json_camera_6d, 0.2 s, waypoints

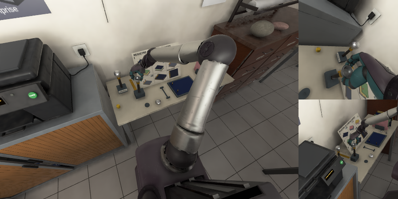R -86 -149 804, 0 57 82, -94 -29 20, 39, tips 15 19 124, 24 72 125, 6 74 125, -10 43 56, -22 42 51. Camera 777, 0 -57 -82
{"arm": {"position": [-0.086, -0.149, 0.804], "rotation": [-0.352, 0.770, -0.532, -0.936, -0.290, 0.200], "gripper": 0.039, "thumb": [0.015, 0.019, 0.124], "index": [0.024, 0.072, 0.125], "middle": [0.006, 0.074, 0.125], "ring": [-0.010, 0.043, 0.056], "little": [-0.022, 0.042, 0.051]}}

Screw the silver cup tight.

{"arm": {"position": [-0.086, -0.149, 0.803], "rotation": [-0.561, 0.685, -0.465, -0.828, -0.464, 0.316], "gripper": 0.024, "thumb": [0.017, 0.042, 0.118], "index": [0.023, 0.060, 0.122], "middle": [0.005, 0.062, 0.121], "ring": [-0.011, 0.043, 0.056], "little": [-0.022, 0.042, 0.051]}}
